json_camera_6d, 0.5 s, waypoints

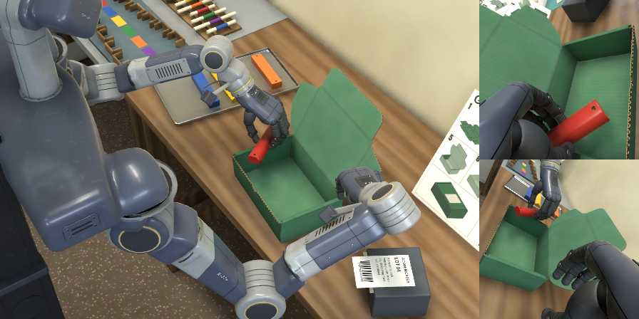R 213 92 1424, -2 51 86, -20 -85 50, 39, tips 15 20 124, 21 74 125, 4 74 126, -13 75 122, -27 77 110. L 57 -43 1678, 5 71 70, -90 -27 34, 24, tips 15 -28 123, 21 -67 125, 4 -67 125, -13 -67 122, -27 -66 110. Base. Camera 1259, -3 -71 -70
{"right": {"position": [0.213, 0.092, 1.424], "rotation": [-0.980, 0.164, -0.114, -0.199, -0.845, 0.496], "gripper": 0.039, "thumb": [0.015, 0.020, 0.124], "index": [0.021, 0.074, 0.125], "middle": [0.004, 0.074, 0.126], "ring": [-0.013, 0.075, 0.122], "little": [-0.027, 0.077, 0.110]}, "left": {"position": [0.057, -0.043, 1.678], "rotation": [-0.432, 0.647, -0.628, -0.900, -0.267, 0.344], "gripper": 0.024, "thumb": [0.015, -0.028, 0.123], "index": [0.021, -0.067, 0.125], "middle": [0.004, -0.067, 0.125], "ring": [-0.013, -0.067, 0.122], "little": [-0.027, -0.066, 0.110]}, "base": [0.000, 0.000, 0.000]}

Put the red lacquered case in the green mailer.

{"right": {"position": [0.213, 0.092, 1.424], "rotation": [-0.980, 0.163, -0.114, -0.199, -0.845, 0.496], "gripper": 0.039, "thumb": [0.015, 0.019, 0.124], "index": [0.021, 0.073, 0.125], "middle": [0.004, 0.075, 0.126], "ring": [-0.013, 0.075, 0.121], "little": [-0.027, 0.077, 0.109]}, "left": {"position": [0.074, -0.027, 1.666], "rotation": [-0.723, 0.505, -0.472, -0.689, -0.473, 0.549], "gripper": 0.010, "thumb": [0.016, -0.047, 0.117], "index": [0.020, -0.056, 0.122], "middle": [0.005, -0.061, 0.123], "ring": [-0.013, -0.066, 0.122], "little": [-0.027, -0.065, 0.110]}, "base": [0.000, 0.000, 0.000]}
